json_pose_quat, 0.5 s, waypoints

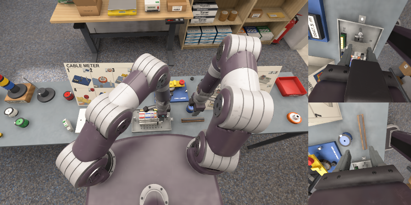R 339 -267 134, 0 0 -100, -100 3 0, 55. L 335 -75 92, 0 0 -100, -100 3 0, 44. Base. Camera 7 -7 904, 46 -4 -89, -8 -100 0
{"right": {"position": [0.339, -0.267, 0.134], "rotation": [0.000, -0.695, 0.719, 0.000], "gripper": 0.055}, "left": {"position": [0.335, -0.075, 0.092], "rotation": [0.000, 0.696, -0.718, -0.002], "gripper": 0.044}, "base": [0.000, 0.000, 0.000]}

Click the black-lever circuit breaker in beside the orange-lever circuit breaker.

{"right": {"rotation": [-0.001, -0.695, 0.719, 0.001]}, "left": {"position": [0.336, -0.073, 0.088], "rotation": [0.000, 0.696, -0.718, -0.001], "gripper": 0.034}}
